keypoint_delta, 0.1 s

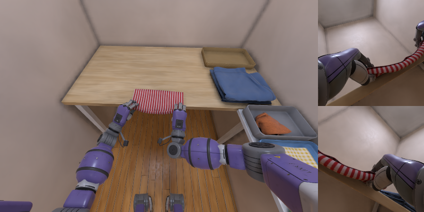R 98 502 352, 15 37 92, 6 -93 37, 0, tips 16 40 123, 21 55 125, 4 55 125, -12 50 122. L -127 502 362, 44 38 82, -17 93 -33, 0, tips 15 -40 123, 24 -55 124, 6 -55 124, -10 -43 56. Base. Head 0 54. Camera 1314, 0 81 58, 100 0 0

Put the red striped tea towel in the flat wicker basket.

R500488504500500499500509496t501513495i499490496m500497499r500499500 L499487505501500499499509497t501488495i498506498m500506497r500500500 B500500500 E500500
